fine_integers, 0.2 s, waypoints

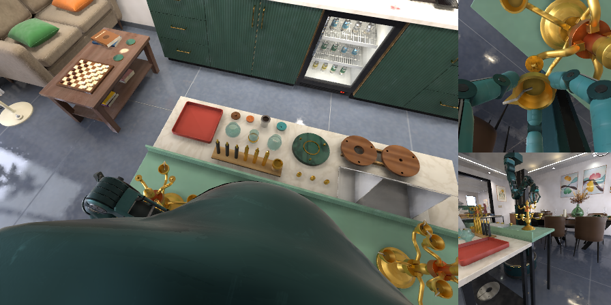R 111 382 1052, -2 1 -100, 21 -98 -1, 39, tips 0 -28 152, 23 13 152, -26 15 152. Base. Camera 91 18 1719, 44 13 -89, 28 -96 0
11066,38160,105151,-31108,-3370,281,3936,0,-2826,15201,2268,1309,15215,-2554,1475,15230,0,0,0

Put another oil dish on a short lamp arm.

11309,38440,105241,-31086,-3374,310,2448,0,-1726,14801,471,811,14514,-450,973,14431,-2,-1,2
